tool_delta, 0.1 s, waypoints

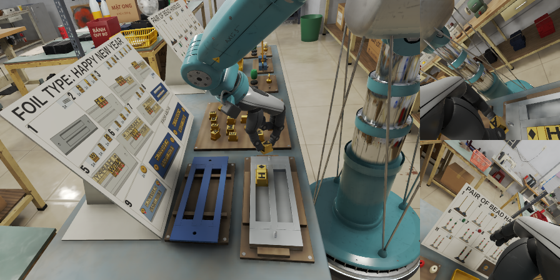R 78 60 954, 0 100 0, -92 0 38, 96, tips 15 -12 123, 21 106 124, 4 106 125. L 77 329 450, 0 100 0, -92 0 -40, 6, tips 16 -32 124, 16 -60 126, 6 -45 64. Base. Camera 379, -7 56 82, 99 13 0

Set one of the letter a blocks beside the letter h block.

L510507500500500509494t500494499i501506498m500500500 B500500500
